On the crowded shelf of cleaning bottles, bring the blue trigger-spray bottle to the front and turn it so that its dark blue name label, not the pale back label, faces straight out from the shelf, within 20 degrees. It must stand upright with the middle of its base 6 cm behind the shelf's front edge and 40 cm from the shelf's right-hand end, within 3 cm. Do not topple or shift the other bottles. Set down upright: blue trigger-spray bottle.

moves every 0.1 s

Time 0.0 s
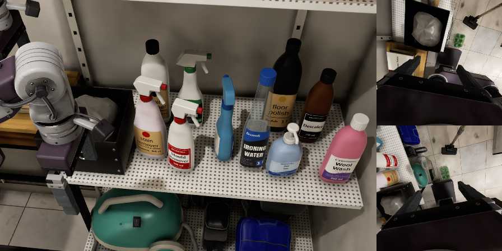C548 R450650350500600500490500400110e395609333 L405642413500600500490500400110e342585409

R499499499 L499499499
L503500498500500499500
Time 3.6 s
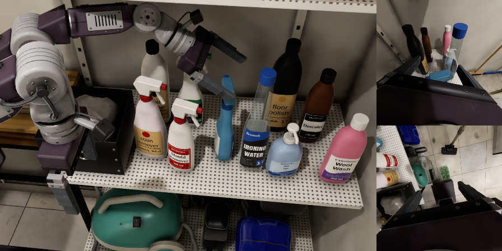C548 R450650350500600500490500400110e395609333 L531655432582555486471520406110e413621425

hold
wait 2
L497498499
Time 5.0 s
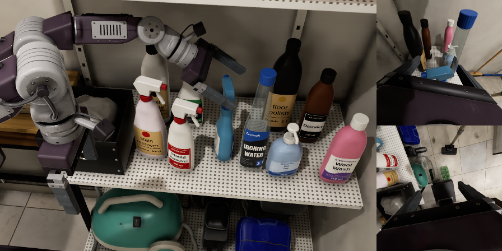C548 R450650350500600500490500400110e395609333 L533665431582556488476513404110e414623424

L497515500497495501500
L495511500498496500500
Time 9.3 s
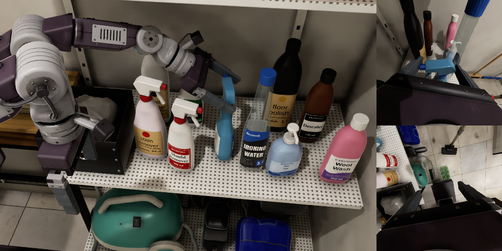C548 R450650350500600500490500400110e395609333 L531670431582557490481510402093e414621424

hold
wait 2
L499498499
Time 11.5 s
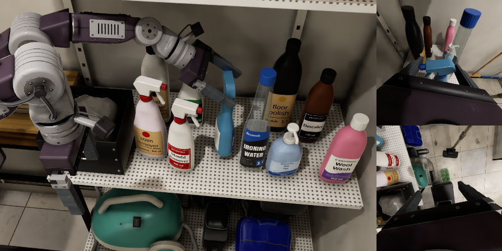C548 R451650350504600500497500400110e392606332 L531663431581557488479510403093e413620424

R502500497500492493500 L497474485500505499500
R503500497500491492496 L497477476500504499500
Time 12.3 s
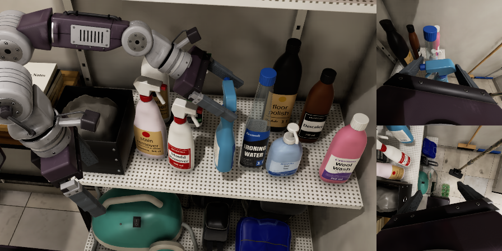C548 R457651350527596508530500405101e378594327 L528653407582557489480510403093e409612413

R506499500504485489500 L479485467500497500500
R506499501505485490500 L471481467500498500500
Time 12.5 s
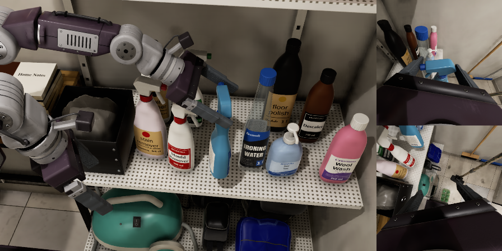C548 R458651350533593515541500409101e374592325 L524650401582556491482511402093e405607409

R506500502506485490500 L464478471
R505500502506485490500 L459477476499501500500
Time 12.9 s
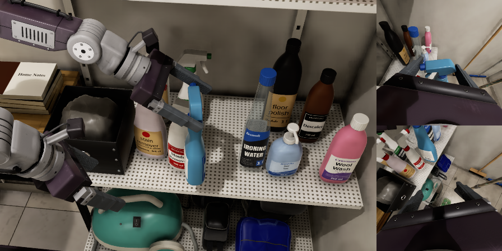C548 R461652351541586530560500420101e370590321 L506641391582556489480510403093e390595406

R506499504507485491500 L457477488500504500500
R506500504508485492496 L460479490500504500500
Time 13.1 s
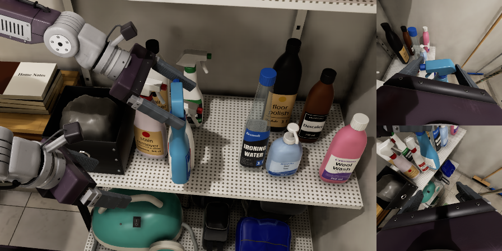C548 R463652352542582539568500427101e370590319 L498636389582556487477510403093e381590406

R505500504508485492500 L464480490500504501500
R505499505508485492500 L467481491500504501500
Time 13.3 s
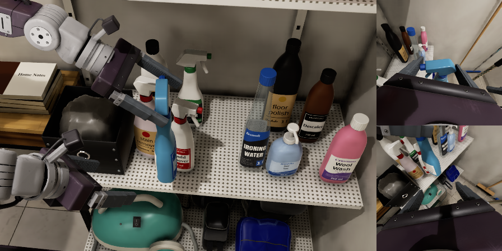C548 R464652353542577549576500435097e372590318 L490632387581556484475510404093e374588407

R505499505509485493500 L471483493500504500500
R505500506510485494495 L474485494500503500500
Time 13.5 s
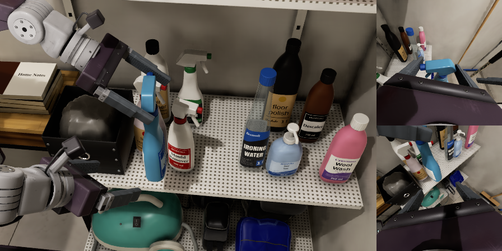C548 R465652354539571558583500444092e375592316 L485629386581556482472510405093e368586407

R505499506510485494500 L477487494500503500500
R504499506510485494500 L481489495
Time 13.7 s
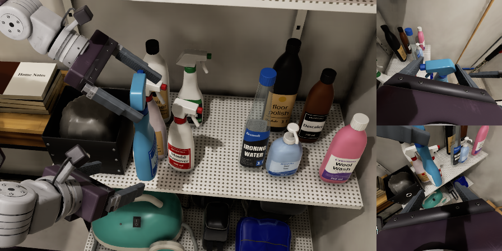C548 R467652355535565567589500453092e379594314 L480627385580556481470510405093e363585408

R504499506510485495500 L485491496500502500500
R503500507511485495500 L488493497
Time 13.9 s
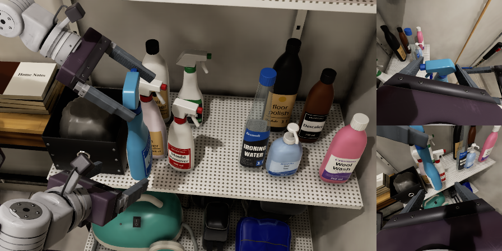C548 R468652357529559575593500464092e384597312 L478626384580556480469510405093e360585408

R503500507511486496500 L492495499
R502500506510487497496
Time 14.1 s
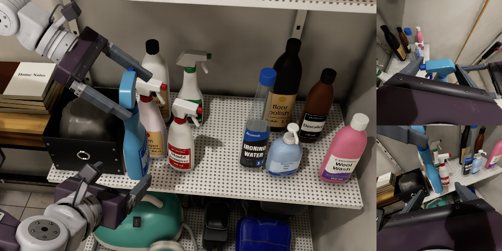C548 R469652358523552582596500473092e390602311 L476625384580556480469510405093e359585409

R502500506509489498500 L498497500
R502501507508490499500
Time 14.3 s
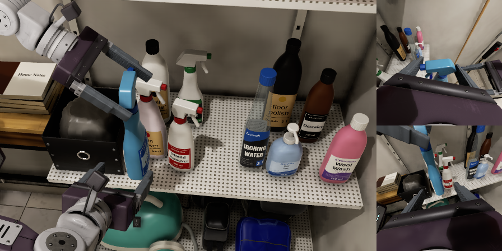C548 R469652359516547587598500481088e395606309 L476625384580557480469510405093e359585409

R501501508507490499500
R500501509506491499500
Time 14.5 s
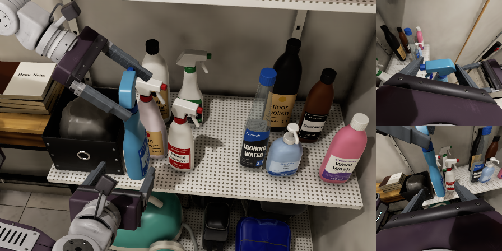C548 R470653361510543590599500489088e399612309 L476625384580556480469510405093e359585409

R500502511506493499500
R500503513505495499500
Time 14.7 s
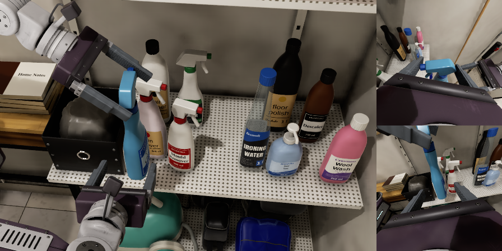C548 R470654363506539592600500494088e403616309 L476625384580556480469510405093e359585409

R500504513503497500500
R499503512502498500500
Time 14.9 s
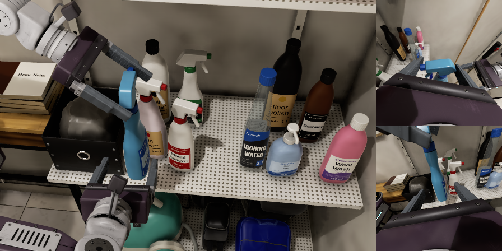C548 R470655366504538593600500496088e404619310 L476625384580556480469510405093e359585409

R499502507
hold
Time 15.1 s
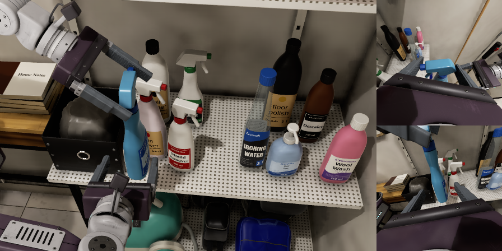C548 R471655368503537593600500496088e405620310 L476625384580556480469510405093e359585409

hold
hold
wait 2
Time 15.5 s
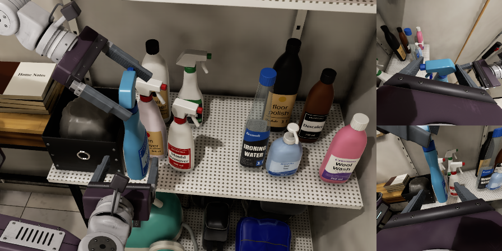C548 R471655367504537593600500496088e405620310 L476625384580556480469510405093e359585409

R497498500 L499498501
hold
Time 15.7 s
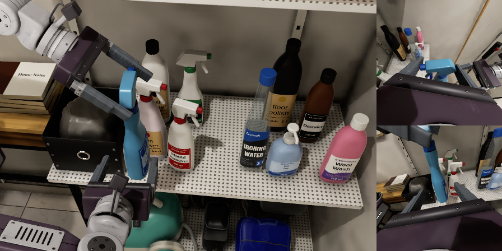C548 R470655367504537593600500496088e405620310 L477625384580556480469510405093e359585409

hold
L498498500
hold
R498499501
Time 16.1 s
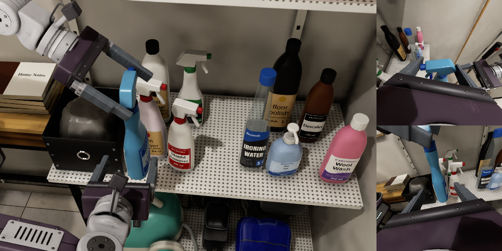C548 R470655367504537593600500496088e405619310 L477625384580556480469510405093e359585409

R498501506
R498503512
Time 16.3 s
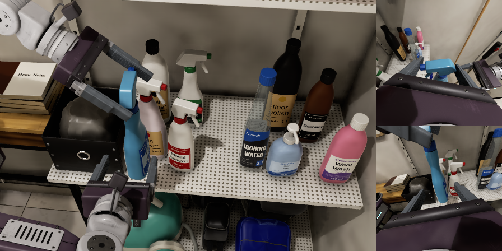C548 R470655368504537593600500496088e405619311 L477625384580556480469510405093e359585409

R499506518
R499508523
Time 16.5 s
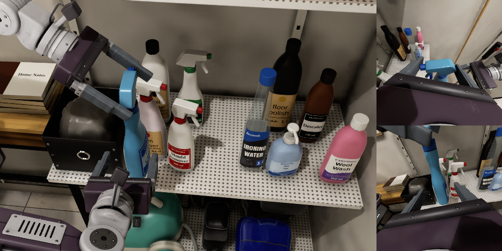C548 R470656372503537593600500496088e405619313 L477625384580556480469510405093e359585409

R499509524
R500509523
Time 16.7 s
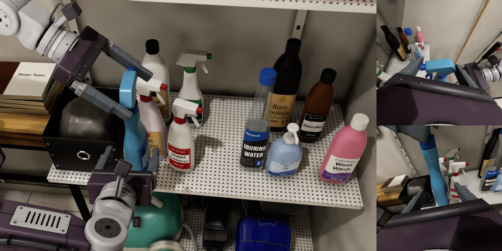C548 R470659377503537593600500496088e405620315 L477625384580556480469510405093e359585409

R500507519
R499506516
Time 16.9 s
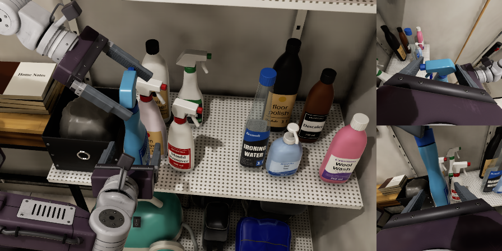C548 R471660382503537593600500496088e406621317 L477625384580556480469510405093e359585409

R499504512
R499502509
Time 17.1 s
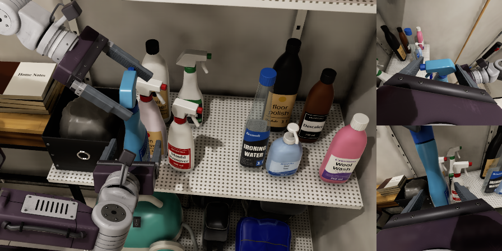C548 R471662385503537593600500496088e406621319 L477625384580556480469510405093e359585409

R499500504
R498500501
